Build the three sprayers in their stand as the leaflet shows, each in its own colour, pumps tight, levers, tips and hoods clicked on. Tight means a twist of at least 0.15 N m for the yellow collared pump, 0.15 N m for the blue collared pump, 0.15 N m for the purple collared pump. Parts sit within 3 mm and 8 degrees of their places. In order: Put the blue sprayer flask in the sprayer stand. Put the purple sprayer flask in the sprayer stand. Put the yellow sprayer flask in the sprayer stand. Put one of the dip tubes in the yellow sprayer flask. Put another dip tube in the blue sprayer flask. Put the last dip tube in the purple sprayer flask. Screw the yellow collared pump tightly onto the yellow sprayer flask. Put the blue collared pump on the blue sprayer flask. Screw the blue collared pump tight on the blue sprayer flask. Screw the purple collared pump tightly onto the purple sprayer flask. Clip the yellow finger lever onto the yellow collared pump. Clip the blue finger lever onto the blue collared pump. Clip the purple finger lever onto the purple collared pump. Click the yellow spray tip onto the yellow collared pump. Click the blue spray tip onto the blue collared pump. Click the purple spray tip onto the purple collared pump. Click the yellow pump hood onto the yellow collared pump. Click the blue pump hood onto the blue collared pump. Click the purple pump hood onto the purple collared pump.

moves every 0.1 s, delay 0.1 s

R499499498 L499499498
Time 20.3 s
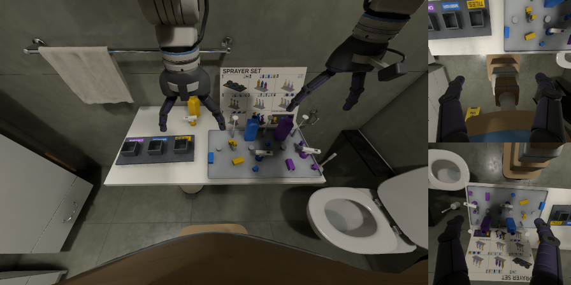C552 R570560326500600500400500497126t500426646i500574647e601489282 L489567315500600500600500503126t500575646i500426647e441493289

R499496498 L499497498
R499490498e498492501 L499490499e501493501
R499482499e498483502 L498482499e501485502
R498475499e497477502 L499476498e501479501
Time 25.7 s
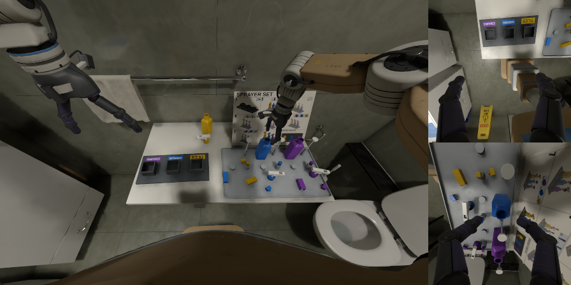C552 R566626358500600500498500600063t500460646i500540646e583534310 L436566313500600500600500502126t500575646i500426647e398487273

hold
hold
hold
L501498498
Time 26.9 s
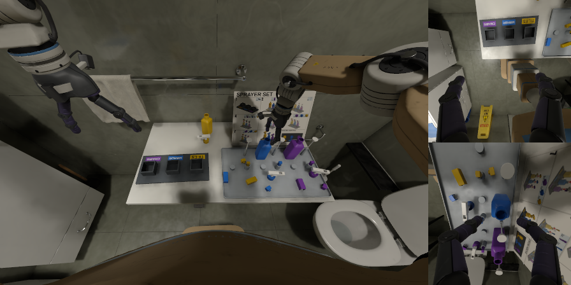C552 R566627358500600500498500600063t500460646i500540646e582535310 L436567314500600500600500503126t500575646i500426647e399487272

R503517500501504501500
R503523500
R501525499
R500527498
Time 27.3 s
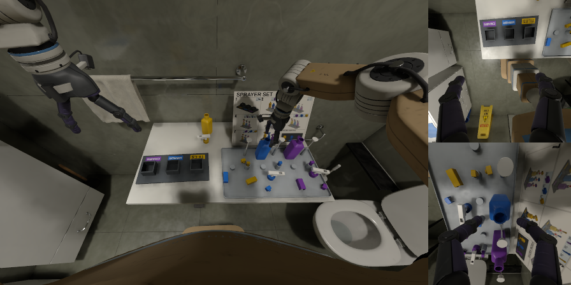C552 R567633359500600500502500600063t500460646i500540646e582540310 L436566314500600500600500503126t500575646i500426647e399487272

R500526498
R500521498
R500517498
R500510498501501500500
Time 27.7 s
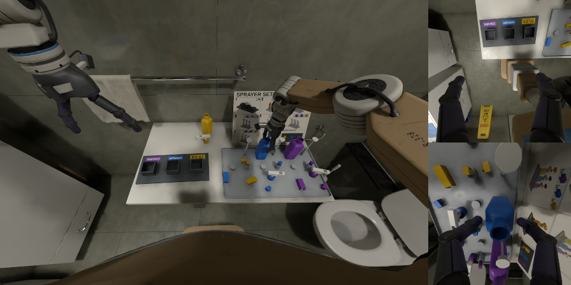C552 R567644359500600500502500600063t500460646i500540646e578549310 L436566314500600500600500503126t500575646i500426647e399487272

hold
hold
Rt500505500i500495500
hold
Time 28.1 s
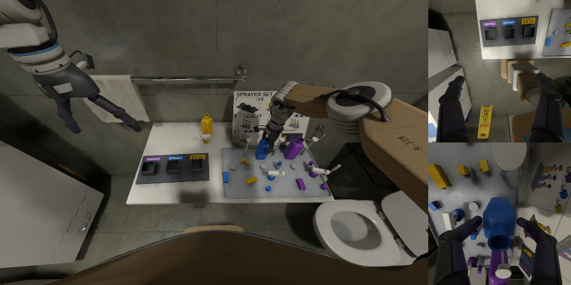C552 R567647359500600500503500600063t500460646i500540646e577551309 L436566314500600500600500503126t500575646i500426647e399487272

Rt500505500i500495500
Rt500505500i500495500
Rt500505500i500495500
Rt500505500i500495500
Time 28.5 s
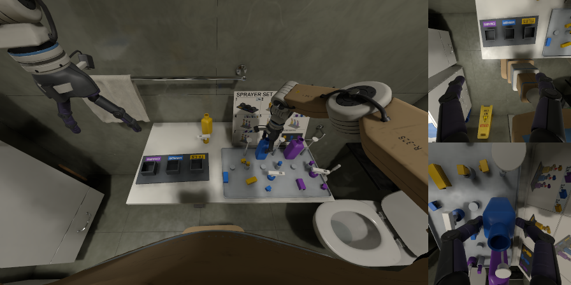C552 R567647359500600501503499600052t500466646i500534646e577551309 L436567314500600500600500503126t500575646i500426647e399487272

Rt500501500i500499500
Rt500507498i500489498
Rt500514496i500479494
Rt500519495i500473492
hold
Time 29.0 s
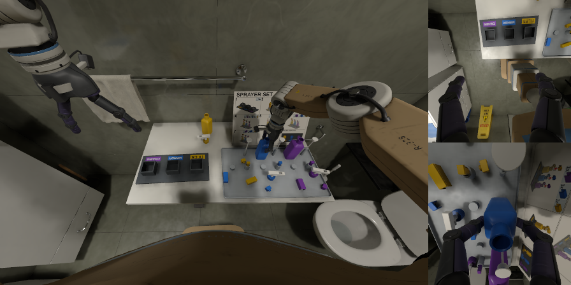C552 R567647359500600501503499600046t500469646i500532646e577551309 L436567314500600500600500503126t500575646i500426647e399487272

Rt500519495i500473492
Rt500518495
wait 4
R500498496
hold
R501498497
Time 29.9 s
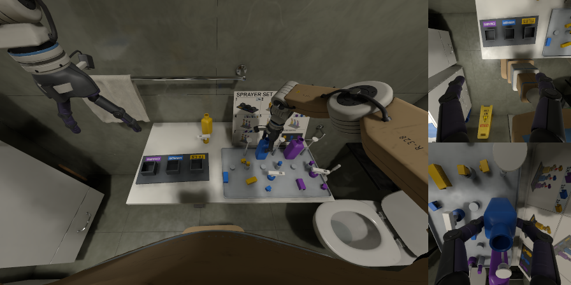C552 R567647359500600501503499600045t500470646i500531646e577551309 L436567314500600500600500503126t500575646i500426647e399487272

hold
hold
R499489496500499500500
R496478494500496500500
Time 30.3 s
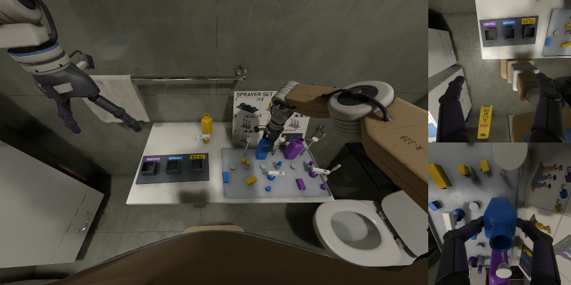C552 R567647359500600501502500600045t500470646i500531646e577551309 L436567314500600500600500503126t500575646i500426647e399487272

R488470487500490500500
R480467479500484500500
R474466475500481500500
R472469474499479500500
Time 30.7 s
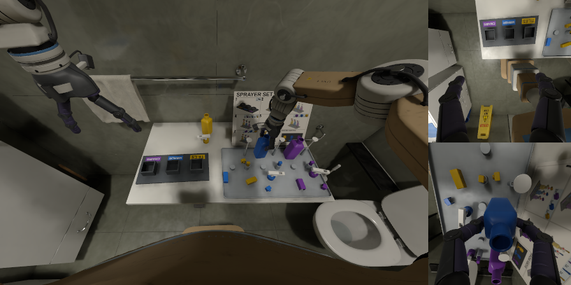C552 R561635353500600501485498599045t500470646i500531646e584541309 L436566314500600500600500503126t500575646i500426647e399487272

R470480473499477500500
R467490470499474500500
R462497466499471500500
R459500464499469500500
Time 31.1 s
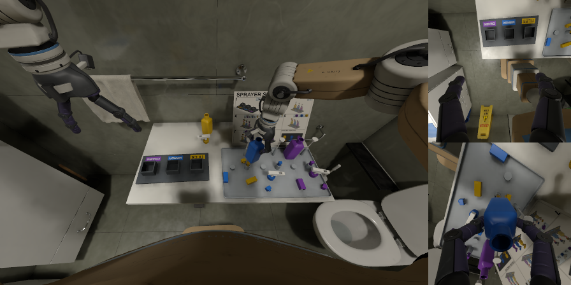C552 R547628342500600501452499588045t500470646i500531646e585533309 L436567314500600500600500503126t500575646i500426647e399487273

R462502466499471500500
R467504471499475500500
R476505478500482500500
R485504485499488501500
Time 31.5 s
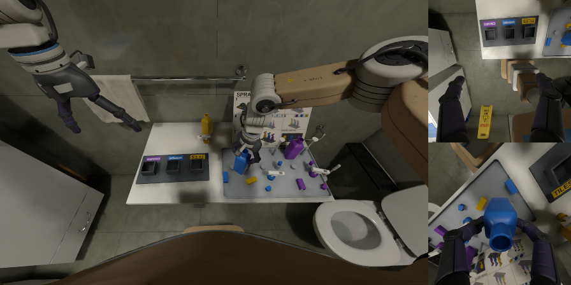C552 R532629330500600500422500562045t500470646i500531646e576533310 L436567314500600500600500503126t500575646i500426647e399487273

R492502491499493501500
hold
hold
hold
R501498499
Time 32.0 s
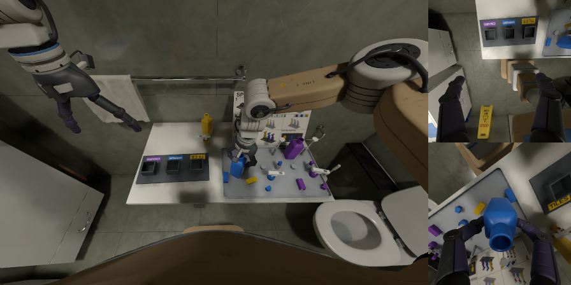C552 R529631327499600500417500555045t500470646i500531646e573534310 L436567314500600500600500503126t500575646i500426647e399487273

hold
R501498500
hold
R501499500
hold
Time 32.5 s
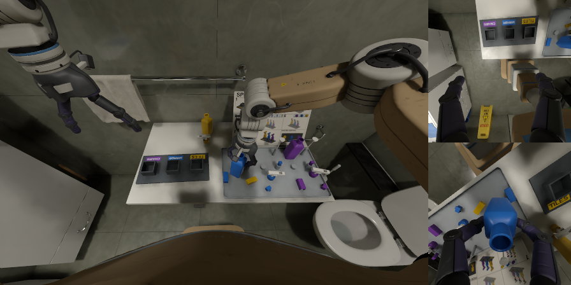C552 R529630327499600500417500555045t500470646i500531646e573534310 L436567314500600500600500503126t500575646i500426647e399487273

hold
B500500501
B502501507
B504502518
B507503531
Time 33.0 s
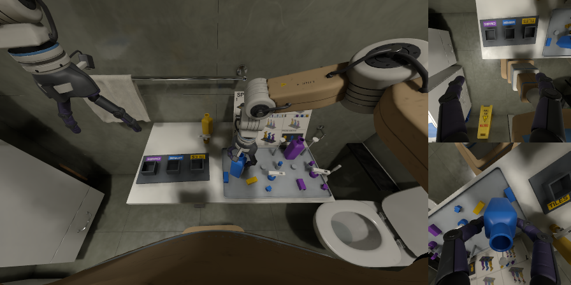C552 R529630327499600500417499555045t500470646i500531646e573534311 L436566314500600500600500503126t500575646i500426647e399487273

B509505543
B511506555
B513507564
B515508571
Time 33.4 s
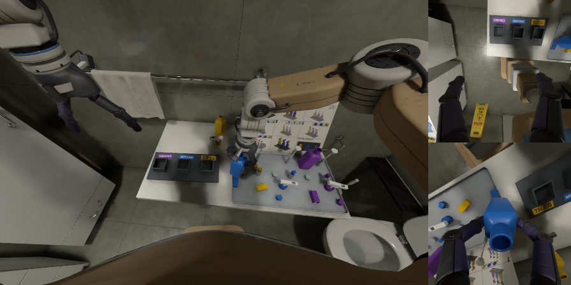C552 R529631327499600500417500555045t500470646i500531646e573534310 L436567314500600500600500503126t500575646i500426647e399487273

B516509575
B517509578
B516509575
B515509573
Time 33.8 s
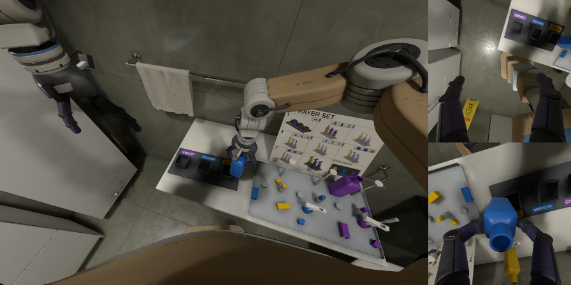C552 R529631327499600500417500555045t500470646i500531646e573534310 L436567314500600500600500503126t500575646i500426647e399487272

R501498498501500500500 B514508568
B512506559
B510505548
B508504538
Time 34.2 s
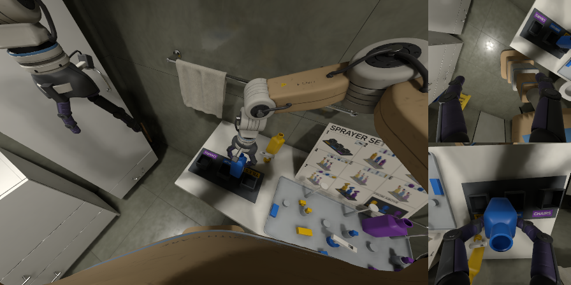C552 R529630327500600500417500555045t500470646i500531646e574534310 L436567314500600500600500503126t500575646i500426647e399487272

B506503525
B503502511
hold
hold
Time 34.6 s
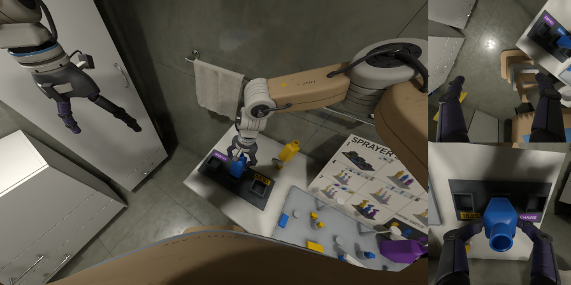C552 R529630327500600500417500555045t500470646i500531646e574534310 L436567314500600500600500503126t500575646i500426647e399487272

R500501498500501501500 B500500500
R499503499499501501500
R499502500499501501500
R500500499
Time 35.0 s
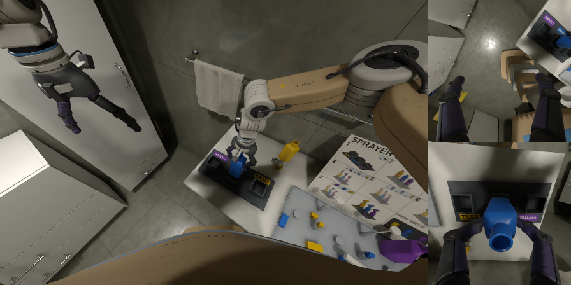C552 R528631327499600500417499556045t500470646i500531646e573535311 L436566314500600500600500503126t500575646i500426647e399487273

hold
hold
hold
hold
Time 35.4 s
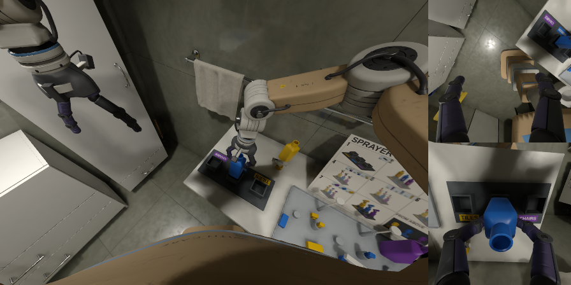C552 R528632327498600499417499556045t500470646i500531646e573535311 L436567314500600500600500503126t500575646i500426647e399487273

R502503500
R502507501
R502509500
R501510499
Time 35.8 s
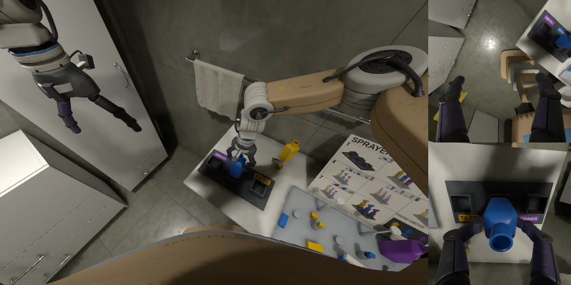C552 R529634328498600499418499557045t500470646i500531646e573536311 L436567314500600500600500503126t500575646i500426647e399487273

R501514499
R501518498
R501519498
R501519499
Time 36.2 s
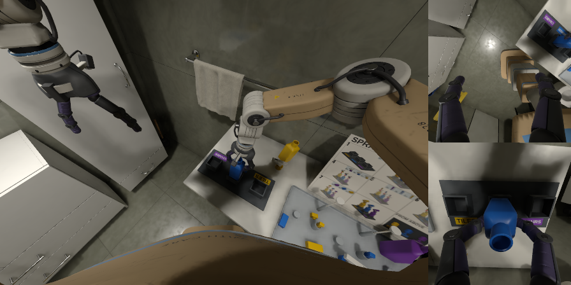C552 R529641328498600499417499556045t500470646i500531646e572541311 L436567314500600500600500503126t500575646i500426647e399487273

R500511499
R501503499
hold
hold
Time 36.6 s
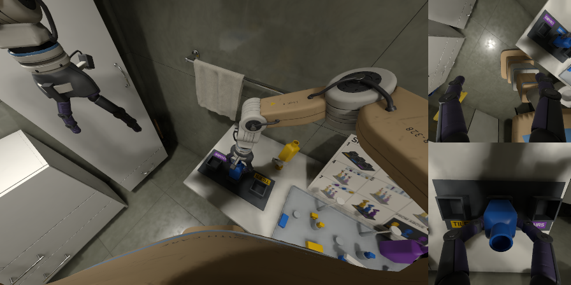C552 R529645328498600499417499556045t500470646i500531646e571545310 L436567314500600500600500503126t500575646i500426647e399487273

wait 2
Rt500509498i500486497
Rt500500501i500499500
Rt500498500i500502500
Rt500496500i500504500
Rt500494499i500505500
hold
Ri500502500
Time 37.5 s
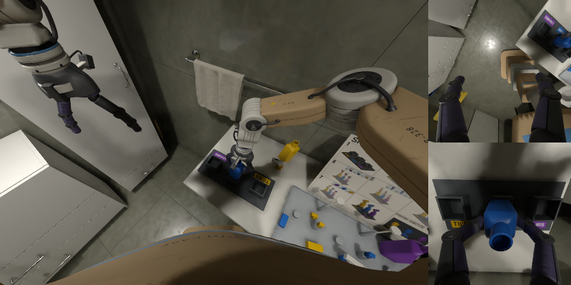C552 R529645328498600499417499556054t500465646i500535646e571545310 L436567314500600500600500503126t500575646i500426647e399487273

hold
R500493498
R500483498
R501471499
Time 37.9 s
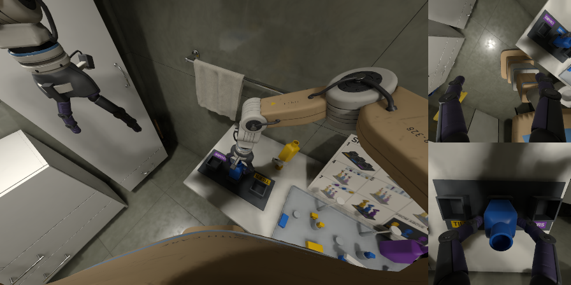C552 R529644328498600499417499556058t500462646i500537646e571544310 L436567314500600500600500503126t500575646i500426647e399487273

R502461500e506471501
R509459499500502500500t500498500i500503500
R518465499500505500500
R531477500500508499500
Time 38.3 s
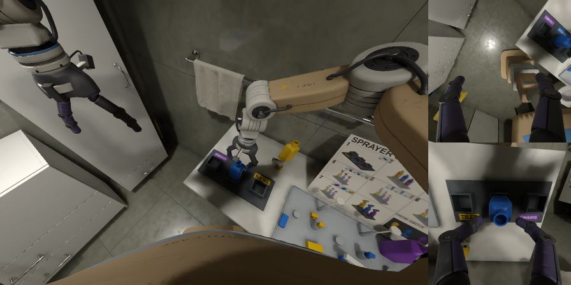C552 R530630328498600500418498557059t500462646i500538646e575534310 L436567314500600500600500503126t500575646i500426647e399487273

R543490500499512499500
R554499500499515499500
R559503500500517500500
R562505500500518499500e547503484
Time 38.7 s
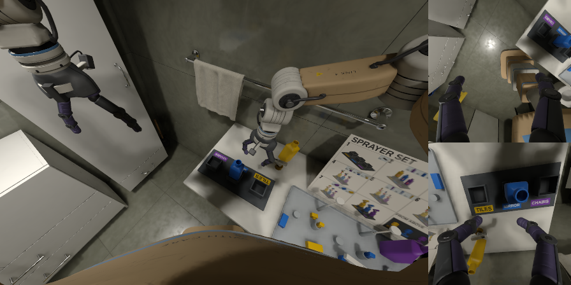C552 R546625328499600500429499570063t500460646i500540646e591530308 L436567314500600500600500503126t500575646i500426647e399487273

R563505500500519499500e543501481
R558504501500517499500
R554503501500516499500
R543503500500512499500
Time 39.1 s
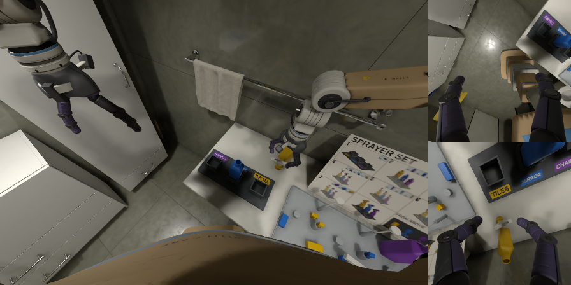C552 R572627329499600500450499586063t500460646i500540646e610531299 L436566314500600500600500503126t500575646i500426647e399487273

R532502499500510499500
R518500499500506499500
R507499499
hold
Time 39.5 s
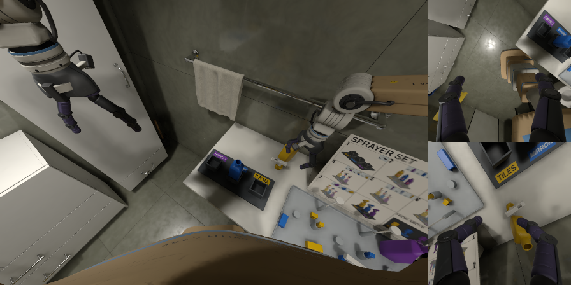C552 R586628329500600500463500593063t500460646i500540646e618533294 L435566314500600500600500503126t500575646i500426647e398487273

hold
hold
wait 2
R498498499
hold
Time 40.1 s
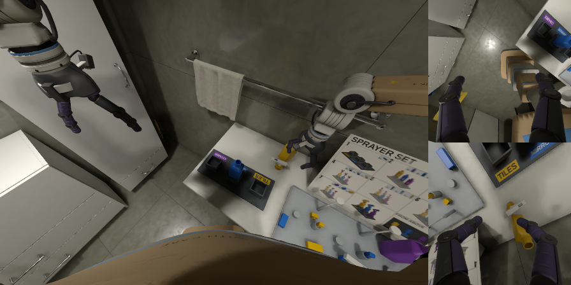C552 R587629329500600500463500593063t500460646i500540646e618533294 L436566314500600500600500503126t500575646i500426647e399487273

R499499499
hold
hold
B500500499
B498501491
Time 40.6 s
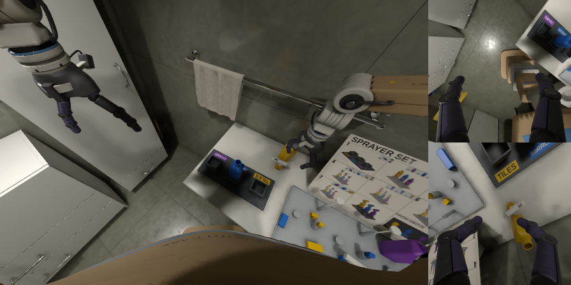C552 R587629329500600500463500593063t500460646i500540646e618533294 L436566314500600500600500503126t500575646i500426647e399487273

B495503477
B492504462
B489506448
B486507437
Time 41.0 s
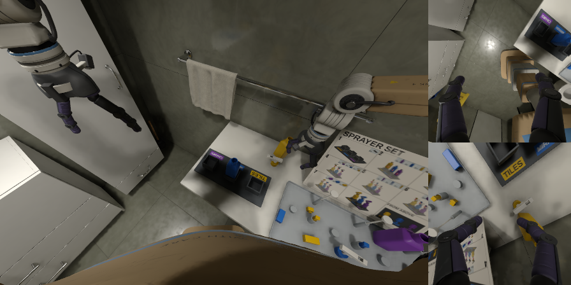C552 R587629329500600500463500593063t500460646i500540646e618533293 L436566314500600500600500503126t500575646i500426647e399487272

B485508430
B484508428
B485508432
B487507438
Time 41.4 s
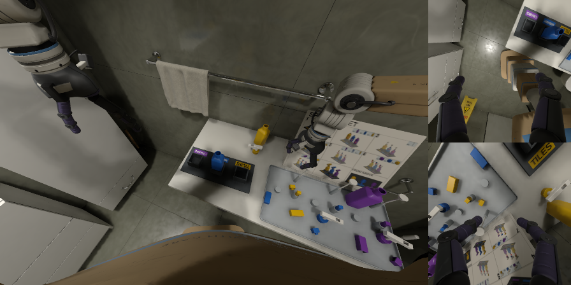C552 R587629329500600500463500593063t500460646i500540646e618533294 L436566314500600500600500503126t500575646i500426647e398487273

B489506450
B492504464
B496502480
hold
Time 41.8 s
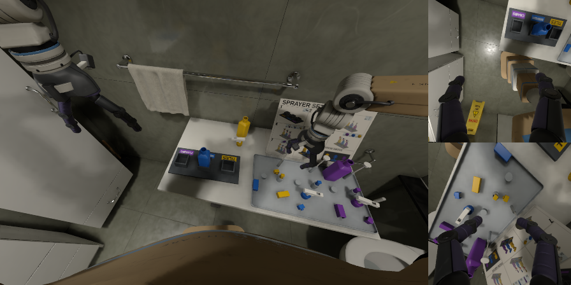C552 R587629329500600500463500593063t500460646i500540646e618533294 L436566314500600500600500503126t500575646i500426647e399487273

hold
hold
hold
R501498498
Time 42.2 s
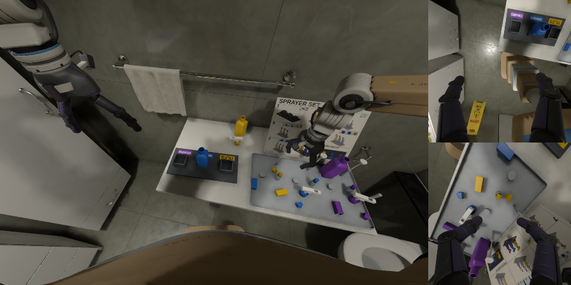C552 R587629329500600500463500593063t500460646i500540646e618533294 L436566314500600500600500503126t500575646i500426647e399487273

R510498499500503500500
R523497500500507500500
R537497500500511500500
R548497500500514500500
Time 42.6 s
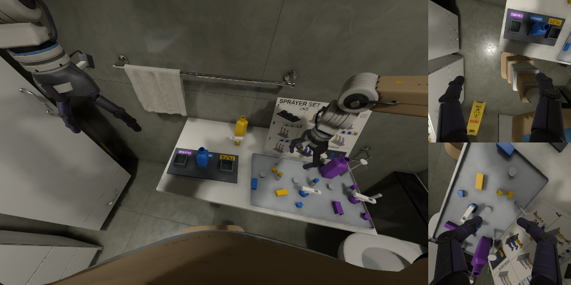C552 R591628329500600500467500595063t500460646i500540646e621533292 L436566314500600500600500503126t500575646i500426647e399487273

R556497501500516500500
R559496501500517500500
R562496501501518499500e509500488
R561496501501518499500
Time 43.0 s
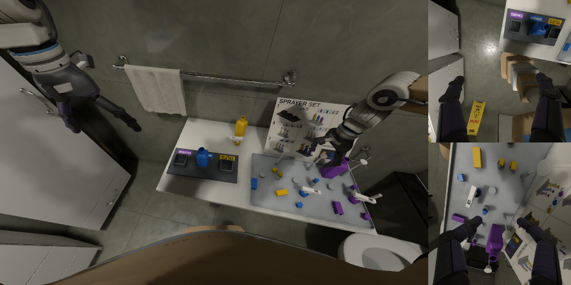C552 R614627330499600500490500599063t500460646i500540646e628534284 L435566314500600500600500503126t500575646i500426647e398487273

R556496502501517499500
R549497501500515499500
R537497500500511499500
R525497500500508499500
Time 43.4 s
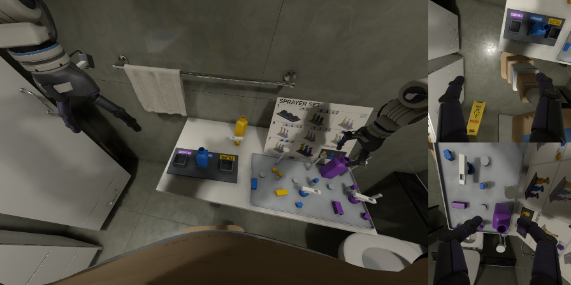C552 R638627331499600500514500599063t500460646i500540646e630535281 L435566314500600500600500503126t500575646i500426647e398487273

R512497500
hold
hold
hold
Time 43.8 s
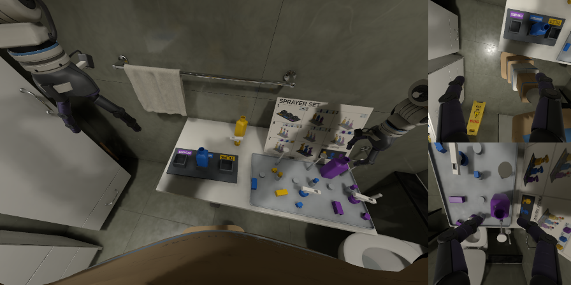C552 R645626331499600500521500598063t500460646i500540646e629536283 L435566314500600500600500503126t500575646i500426647e398487273

hold
hold
R499498498
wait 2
R498508498
R498518498
